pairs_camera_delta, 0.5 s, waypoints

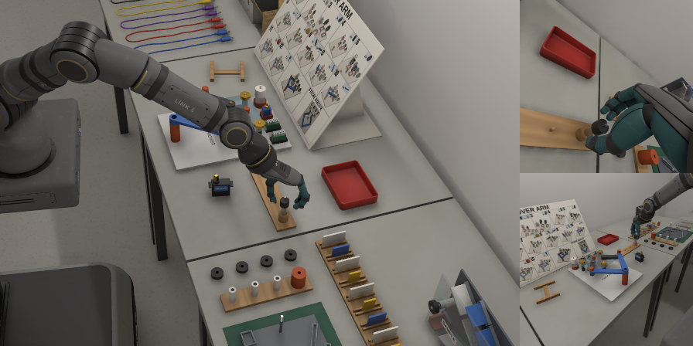R 53 56 1458, -4 71 71, 98 16 -10, 37, tips 13 14 105, 18 64 105, 3 64 105. Camera 1134, 4 -71 -71

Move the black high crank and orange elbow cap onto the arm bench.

position x=-17 y=-49 z=-15 rotation rx=+0.1 ry=-2.1 rz=-2.2 grip=+1 thumb thumb_x=+0 thumb_y=+0 thumb_z=+0 index index_x=+0 index_y=-1 index_z=+0 middle middle_x=+0 middle_y=+0 middle_z=+0
